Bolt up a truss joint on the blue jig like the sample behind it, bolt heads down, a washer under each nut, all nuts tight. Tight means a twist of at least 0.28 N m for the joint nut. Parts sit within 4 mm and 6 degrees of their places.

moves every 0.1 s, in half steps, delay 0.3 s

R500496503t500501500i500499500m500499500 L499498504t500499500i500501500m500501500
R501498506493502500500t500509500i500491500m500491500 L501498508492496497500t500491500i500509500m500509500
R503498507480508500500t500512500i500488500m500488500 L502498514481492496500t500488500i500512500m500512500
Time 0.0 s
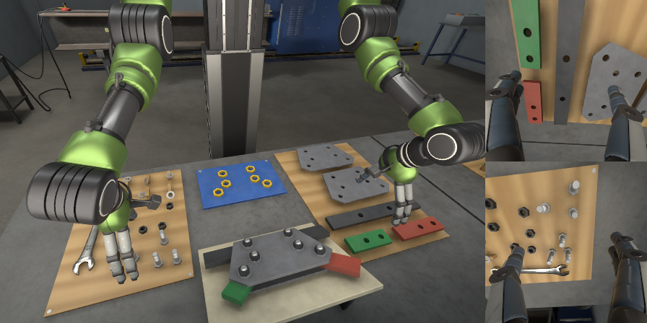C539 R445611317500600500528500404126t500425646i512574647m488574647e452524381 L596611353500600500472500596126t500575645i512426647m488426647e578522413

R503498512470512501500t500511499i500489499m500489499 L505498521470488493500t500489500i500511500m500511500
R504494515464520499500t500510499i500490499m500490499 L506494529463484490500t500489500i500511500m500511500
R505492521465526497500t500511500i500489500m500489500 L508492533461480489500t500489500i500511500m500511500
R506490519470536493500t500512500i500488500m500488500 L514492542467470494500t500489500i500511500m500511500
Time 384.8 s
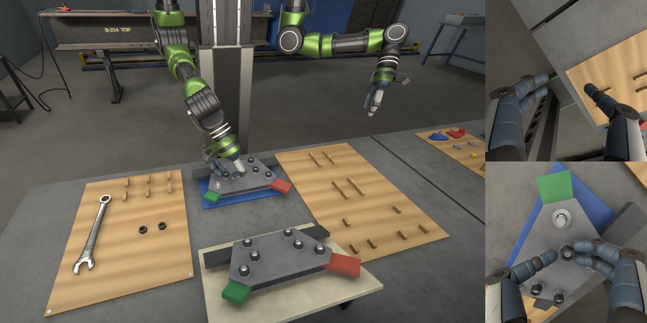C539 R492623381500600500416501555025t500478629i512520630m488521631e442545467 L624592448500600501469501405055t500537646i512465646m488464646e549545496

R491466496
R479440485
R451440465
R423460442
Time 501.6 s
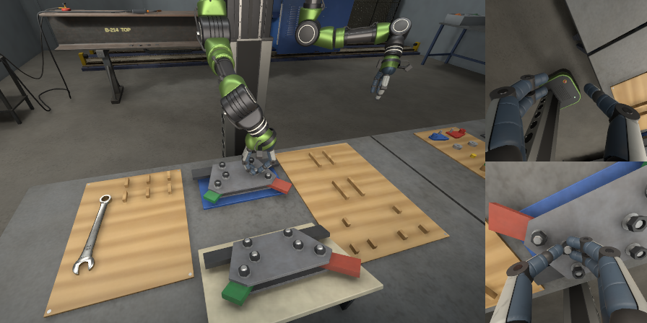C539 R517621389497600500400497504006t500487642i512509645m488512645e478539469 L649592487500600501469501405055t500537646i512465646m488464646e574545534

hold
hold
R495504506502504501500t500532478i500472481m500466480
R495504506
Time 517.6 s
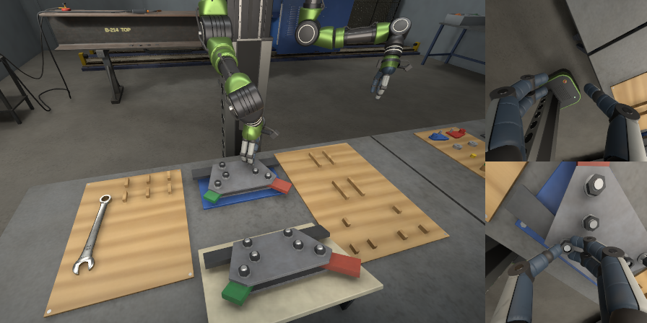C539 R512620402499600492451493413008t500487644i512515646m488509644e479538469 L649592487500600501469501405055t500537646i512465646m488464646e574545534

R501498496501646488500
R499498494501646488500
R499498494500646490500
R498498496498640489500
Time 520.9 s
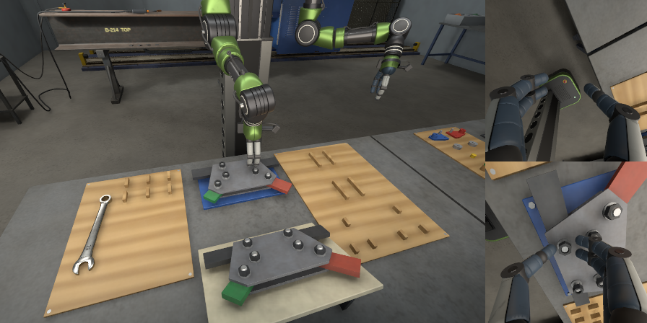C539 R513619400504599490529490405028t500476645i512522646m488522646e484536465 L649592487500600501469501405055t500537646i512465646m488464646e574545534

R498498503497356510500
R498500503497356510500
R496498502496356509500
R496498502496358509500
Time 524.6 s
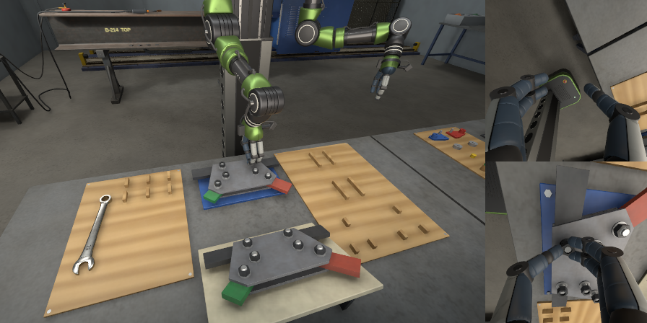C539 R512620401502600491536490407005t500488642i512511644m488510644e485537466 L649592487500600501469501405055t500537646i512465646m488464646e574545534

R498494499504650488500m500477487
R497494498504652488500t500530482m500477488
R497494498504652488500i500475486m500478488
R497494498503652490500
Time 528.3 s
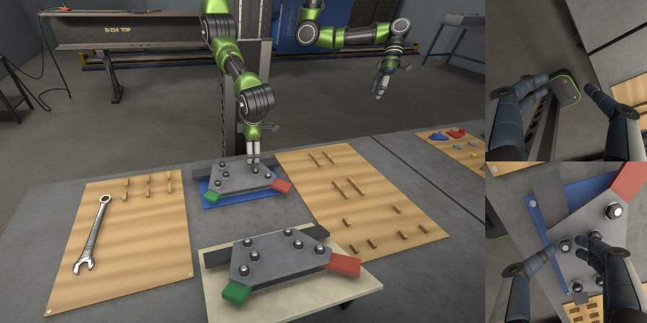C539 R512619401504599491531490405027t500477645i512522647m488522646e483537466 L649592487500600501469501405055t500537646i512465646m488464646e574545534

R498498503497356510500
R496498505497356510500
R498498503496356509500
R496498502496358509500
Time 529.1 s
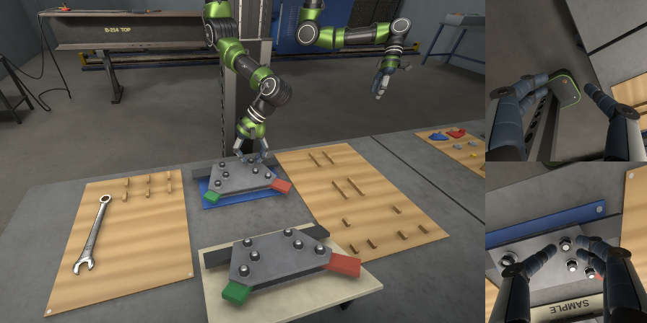C539 R512619401506600496598495521028t500477645i512522647m488522646e483541477 L649592487500600501469501405055t500537646i512465646m488464646e574545534

R497502500494396505500
R498502499495430504500
R499502502497460500500
hold
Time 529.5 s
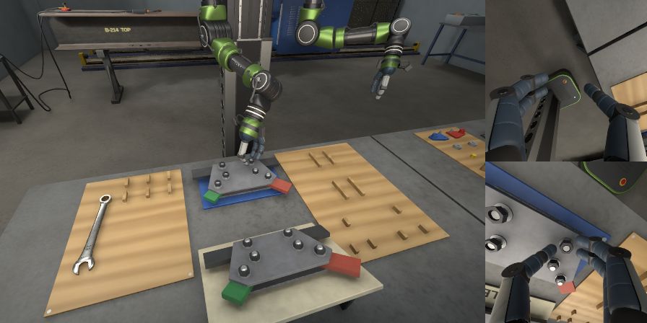C539 R512619401504600498551500586028t500477645i512522647m488522646e476544490 L649592487500600501469501405055t500537646i512465646m488464646e574545534

R499500502
hold
hold
hold
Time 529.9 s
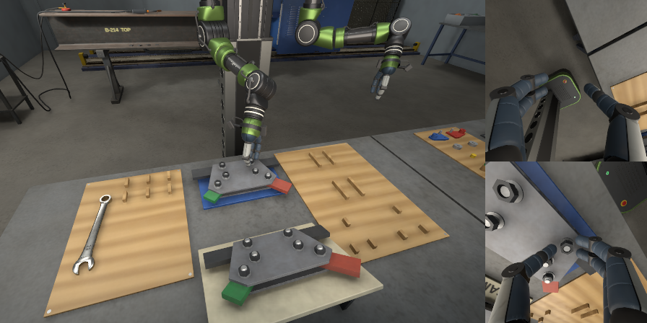C539 R512619401504600497535501594028t500477645i512522647m488522646e474545492 L649592487500600501469501405055t500537646i512465646m488464646e574545534

hold
R499500502500496500500t500502500i500498500m500498500
R500502503499492502500t500505500i500495500m500495500
R500502503500498500500
R500502503500512500500t500505500i500495500m500495500
R499502502501552496500t500504500i500495500m500495500
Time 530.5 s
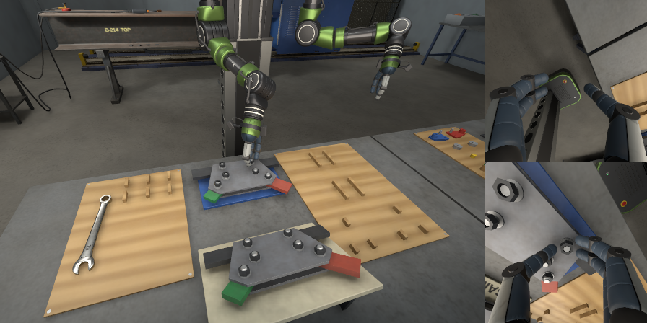C539 R512619401504600497534501594026t500478645i512522646m488522646e474545492 L649592487500600501469501405055t500537646i512465646m488464646e574545534

R499500502502594494500t500504499i500497499m500497499
R499500502502624494500t500517492i500488495m500488495
R499498502504638495500t500528484i500479490m500479490
R498498503504644495500
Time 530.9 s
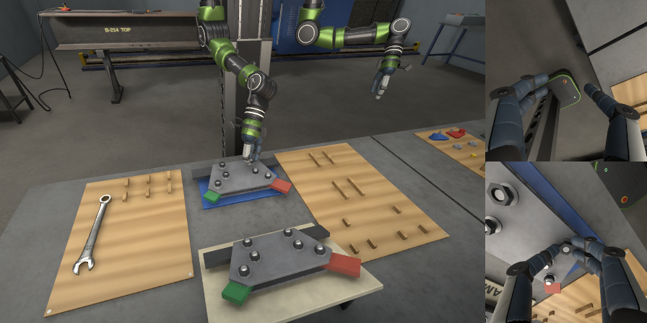C539 R512620401504600497546501589015t500483646i512516647m488515646e475545491 L649592487500600501469501405055t500537646i512465646m488464646e574545534

R499496504505646494500t500529483i500478489m500483492
R499496504505648494500t500530482i500475488m500482491
R499496504505648494500t500531481i500474487m500481490
R500496503505646494500
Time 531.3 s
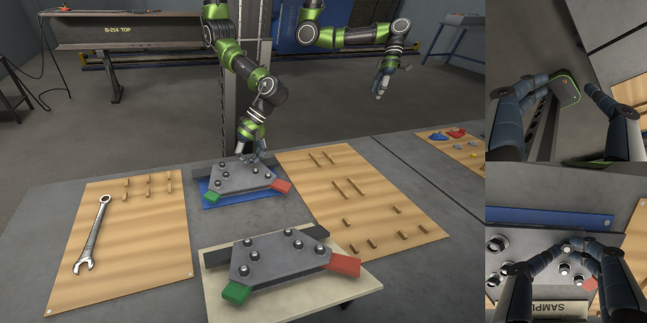C539 R512621401506600495597495525008t500486643i512514645m488509644e482542479 L649592486500600501469501405055t500537646i512465646m488464646e574545534

R500496503506646492500i500474486m500480490
R503496502506646492500t500531481i500473486m500480489
R503496502506646492500
R504496501506646492500i500473485
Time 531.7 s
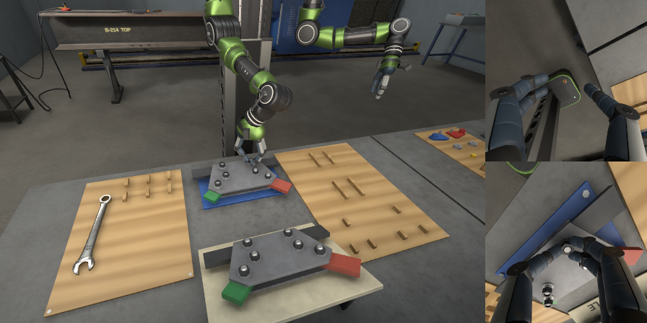C539 R512621401505600492585491448007t500487643i512514645m488509644e486538469 L648592487500600501469501405055t500537646i512465646m488464646e574545534

R504496501505648489500
R503496500505648489500
R503494500504648488500
R504494498504648488500
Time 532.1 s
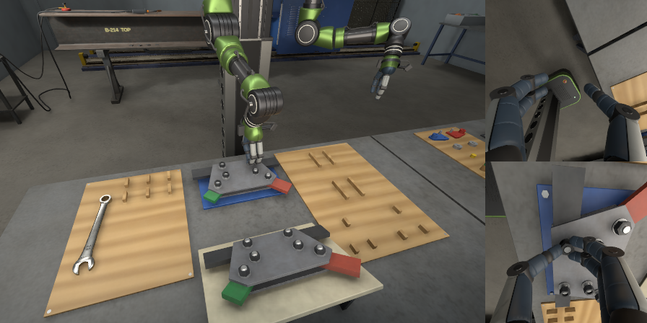C539 R512621401501600491521491403007t500487643i512514645m488509643e484536465 L649592487500600501469501405055t500537646i512465646m488464646e574545534

R502494497503648490500t500531480i500472484m500479489
R502494497503648490500
R502494497501648488500
R500494497501648488500
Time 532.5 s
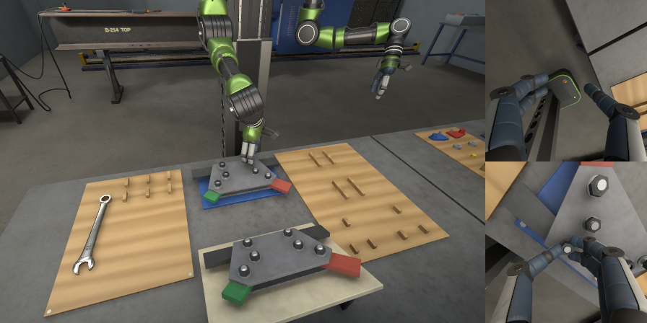C539 R513621401499600492445493417007t500487643i512514645m488509643e478539470 L649592487500600501469501405055t500537646i512465646m488464646e574545534

R500494497501648488500
R498494496501648488500
R497494498500648490500
R497494498498642489500
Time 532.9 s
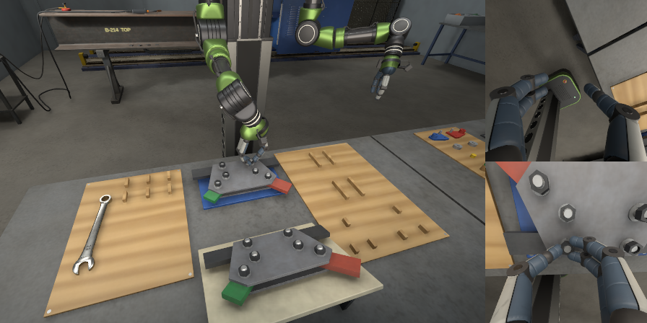C539 R513621401498600495404496472007t500487643i512514645m488509643e475542478 L649592487500600501469501405055t500537646i512465646m488464646e574545534

R497496500497634490500
R497494500496604492500t500531481m500481490
R497494500495564494500
hold
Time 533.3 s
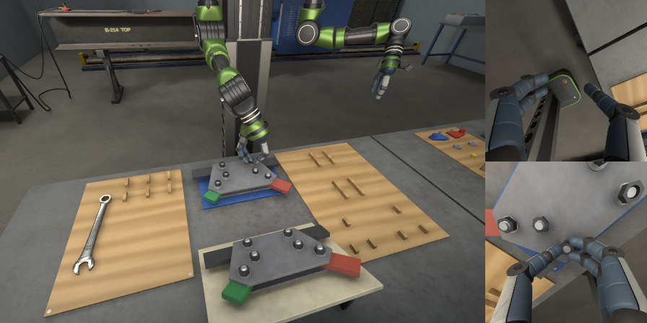C539 R513621401499600499418500557007t500487643i512513645m488508643e472545492 L649593487500600501469501405055t500537646i512465646m488464646e574545534

R497494500497512498500
hold
hold
hold
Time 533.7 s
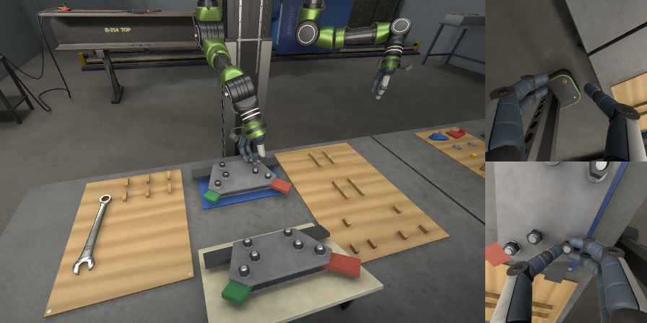C539 R513621401501600498436502577007t500487643i512513645m488508643e471545494 L649592486500600501469501405055t500537646i512465646m488464646e574545534

Rt500529483i500473486m500482491
R497490500497498500500t500515493i500486494m500491496
R497486500497490500500t500499500i500500501m500500501
R497486500498458503500t500499500i500501500m500502500
R497488500498422503500t500498500i500502500m500503500
R497492500496392505500t500498499i500503499m500503499
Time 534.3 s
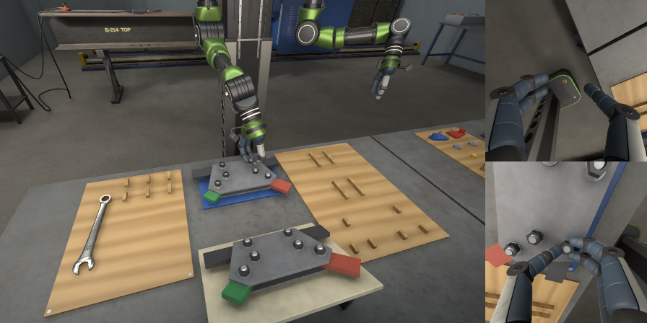C539 R513621401501600497437502577008t500486643i512514645m488508643e471545495 L649592486500600501469501405055t500537646i512465646m488464646e574545534

R498498499496372505500
R500498497496362505500m500502500
R501498498496358505500
R502496501496356505500
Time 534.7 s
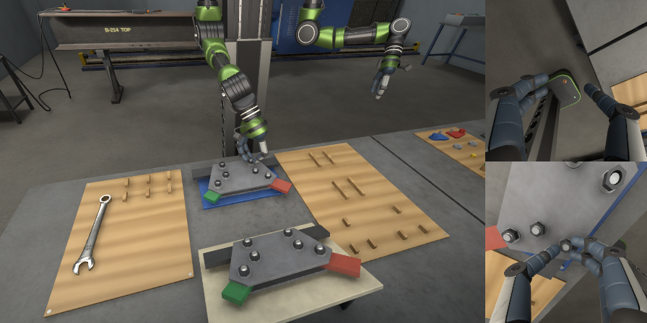C539 R513619401499600497415501553014t500482644i512516646m488511644e471545492 L649592487500600501469501405055t500537646i512465646m488464646e574545534

R500496503498356506500
R500496503498356506500t500501500
R500496503500358507500
R500498503500358507500t500501500
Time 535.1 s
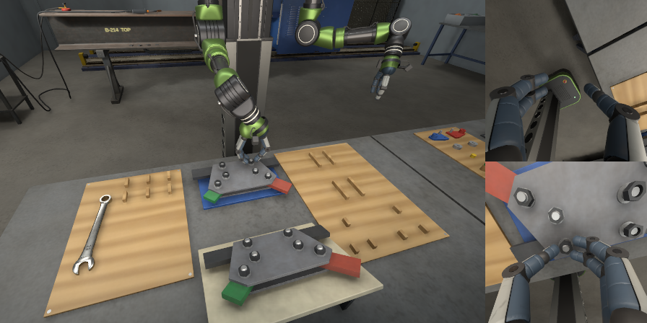C539 R513619401499600493404497471017t500481643i512518645m488513643e474542479 L649592486500600501469501405055t500537646i512465646m488464646e574545534

R499498502499358509500
R499498502499356509500t500501500
R498496503499356509500t500501500
R498496503500358510500t500502500
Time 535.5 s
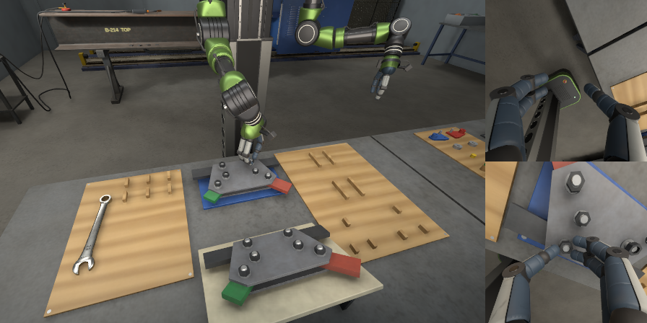C539 R513619401501600491453492412016t500482643i512518645m488513644e479539469 L649592487500600501469501405055t500537646i512465646m488464646e574545534

R498498503499358512500
R497498500497358510500
R497498500497356510500
R497498500496356509500
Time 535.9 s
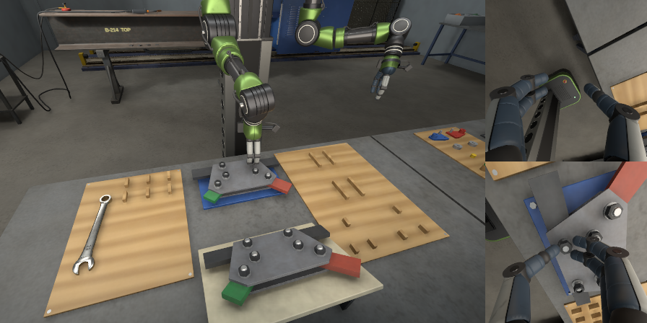C539 R513619401503600491519490402016t500482643i512518645m488513644e483537466 L649592487500600501469501405055t500537646i512465646m488464646e574545534

R499498502496356509500
R499498502496358509500
R499498502496358509500
R499498502496356509500t500502499
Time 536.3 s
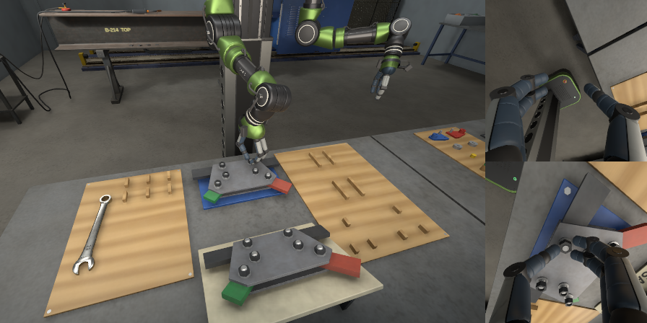C539 R512619401506600493588492453016t500482643i512518645m488513644e485538471 L649592487500600501469501405055t500537646i512465646m488464646e574545534

R499498502496356509500
R499498502496356509500
R499498502494358508500t500502500
R499502502493378507500
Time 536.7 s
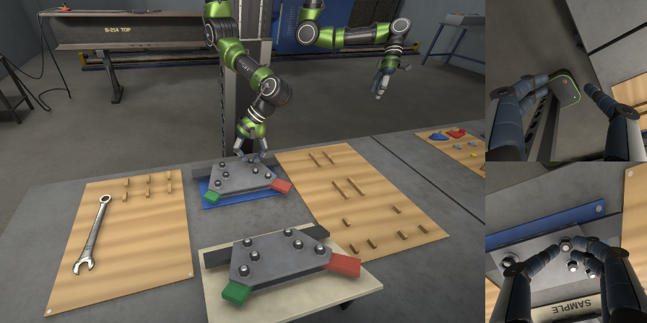C539 R513619401506600496596495529016t500482643i512518645m488513644e481542481 L649592487500600501469501405055t500537646i512465646m488464646e574545534

R497506500494408505500
R499506502496444502500
R499506502497470500500
hold
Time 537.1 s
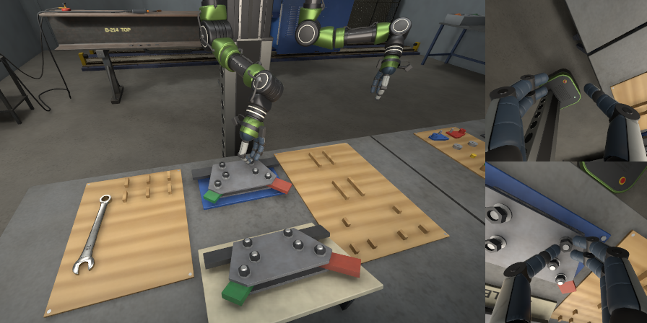C539 R512619401504600498552500585015t500483643i512518645m488513644e476544490 L649592487500600501469501405055t500537646i512465646m488464646e574545534

Rt500501499
hold
hold
hold
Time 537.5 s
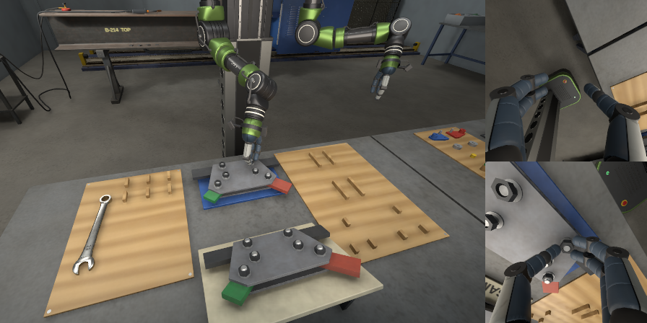C539 R513620400503600497536502593015t500483643i512518645m488513644e475545491 L649592487500600501469501405055t500537646i512465646m488464646e574545534

hold
Rt500501500
R499500504
hold
Rt500501500
Rt500501500
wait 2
R497500500500486500500t500496502i500498501m500501503
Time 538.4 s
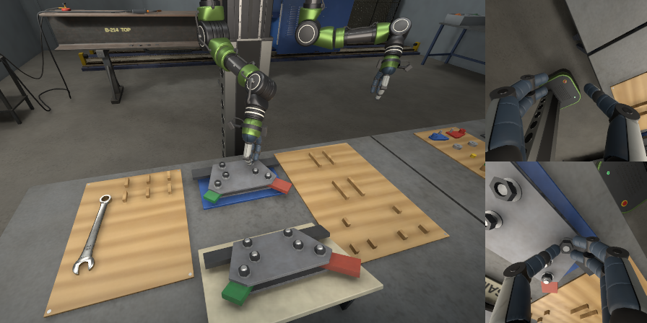C539 R513620401503600497535502594016t500482643i512518645m488513644e474545492 L649592487500600501469501405055t500537646i512465646m488464646e574545534

R497502500500474500500
R497502500500478500500i500498501m500500502
R497502500500500500500t500498501i500496501
R497500500502546497500t500511496i500493497m500492497
R499500502504592495500t500528487i500481491m500480491
R497500500502626494500t500539475i500471484m500470483
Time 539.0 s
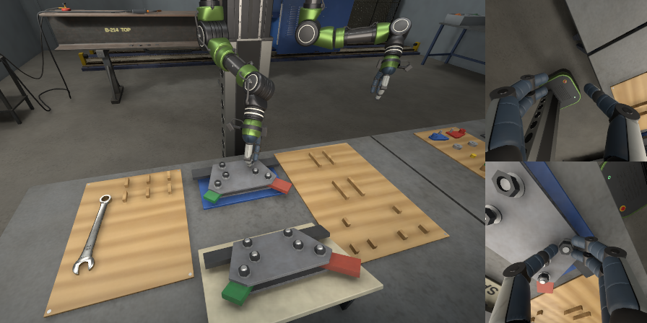C539 R512620401503600497526502596019t500479645i512517646m488514646e474545493 L649592487500600501469501405055t500537646i512465646m488464646e574545534

R497498500502642494500t500537476i500472485m500472484
R498496503502648494500t500535477
R498496503504648495500t500534478
R498496503504650495500i500471484
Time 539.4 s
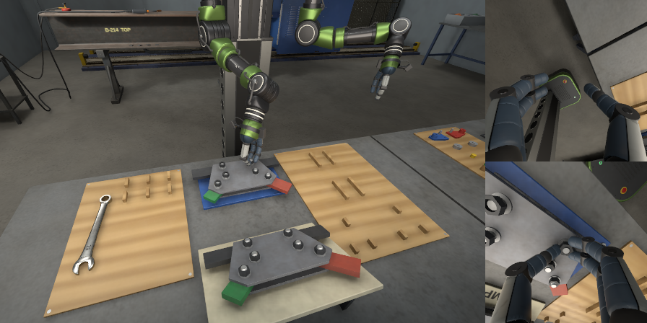C539 R512621401505600498560499580008t500485643i512512644m488509645e477544488 L649592487500600501469501405055t500537646i512465646m488464646e574545534

R498496503505650494500
R499496502506650495500
R499496502506650495500t500532480i500473485m500472483
R499496502507650493500
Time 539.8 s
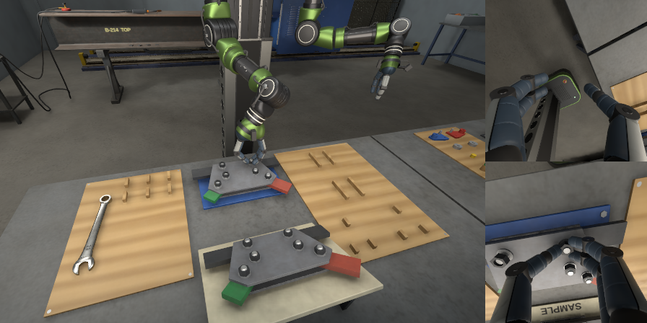C539 R512621401507600494600493502007t500486642i512512645m488509645e484540475 L649592487500600501469501405055t500537646i512465646m488464646e574545534

R499496502506650492500t500531481
R499496502506648492500i500474485
R499496502506650492500t500531482i500475486
R500496500507650490500
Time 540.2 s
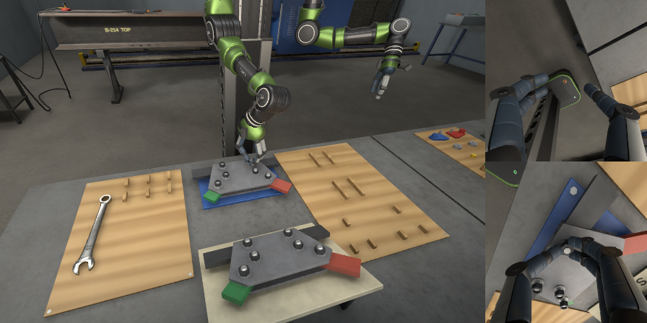C539 R512621401505599491576490436007t500486642i512511645m488510645e485537468 L649592487500600501469501405055t500537646i512465646m488464646e574545534

R500498500505650489500
R500498500507650487500t500530483m500472484
R498498499504652488500
R498498499505652486500
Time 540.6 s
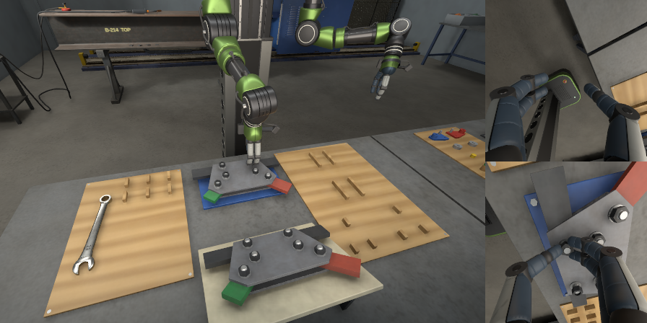C539 R512621401501599490506490401007t500486642i512511645m488510645e482537466 L649592487500600501469501405055t500537646i512465646m488464646e574545534

R498498499504652488500t500529483i500477487m500473484
R497498500502652487500t500529484
R497498500502652487500t500529484i500479488
R497498500502652487500
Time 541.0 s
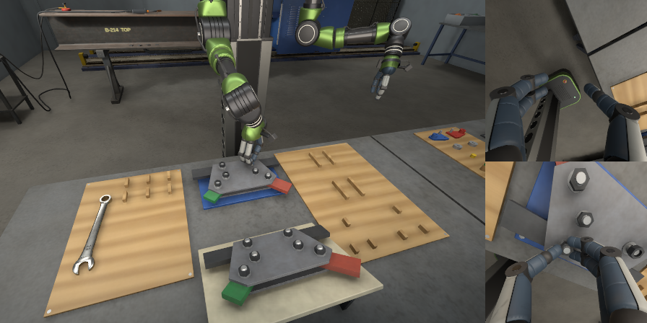C539 R513621401498600492431493428007t500486643i512510645m488510645e477540473 L649592487500600501469501405055t500537646i512465646m488464646e574545534

R497498500501650486500t500529484i500480489m500474485
R499498502499642487500
R497498500498632489500
R499498502497606490500t500528485i500481490m500475486
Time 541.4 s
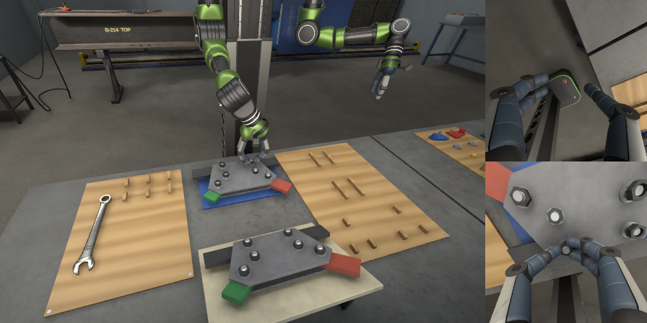C539 R513621401497600496400497501008t500485643i512509644m488510645e473544484 L649592487500600501469501405055t500537646i512465646m488464646e574545534

R500498500496568492500t500527486i500483491m500476486
hold
hold
hold
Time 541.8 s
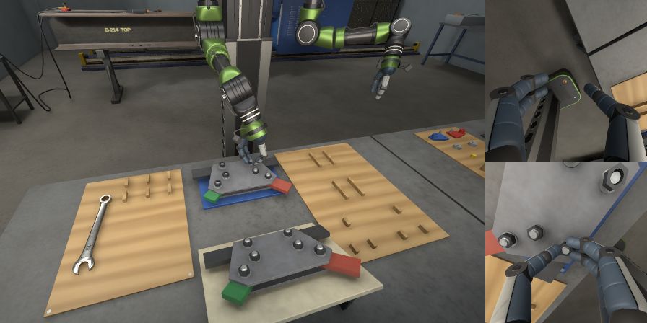C539 R512621401499600499426499567008t500484643i512509644m488510645e472545493 L649592487500600501469501405055t500537646i512465646m488464646e574545534

hold
hold
R500492500t500514494i500491496m500487494
R499486502498492499500t500499500i500499500m500499500
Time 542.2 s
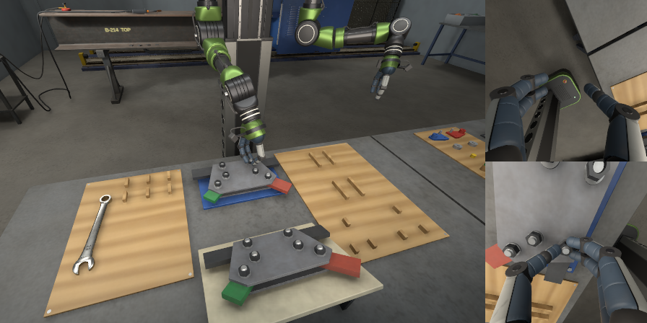C539 R512621401500600498436501577008t500484643i512509644m488511645e471545494 L648592487500600501469501405055t500537646i512465646m488464646e574545534

R499486502497458500500t500498500i500501500m500501500
R499488502496420502500t500497500i500502500m500503500
R499492502496386505500t500497500i500503500m500504500
R500496500495366506500t500497500i500504500
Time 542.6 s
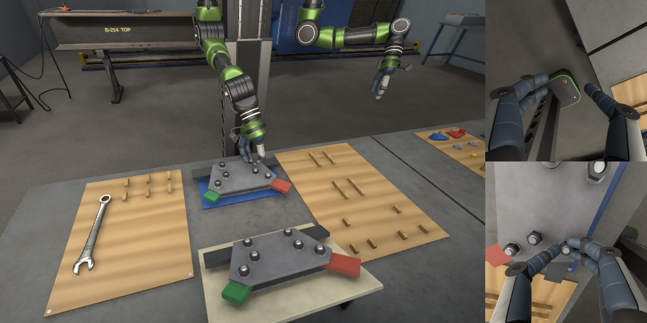C539 R512620401500600498435501576010t500483644i512510645m488511646e471545494 L649592486500600501469501405055t500537646i512465646m488464646e574545534

R501498498496356505500m500503500
R500500500496352505500
R502498501496350505500i500502500m500502500
R500498503498350506500t500500501i500505501m500505501
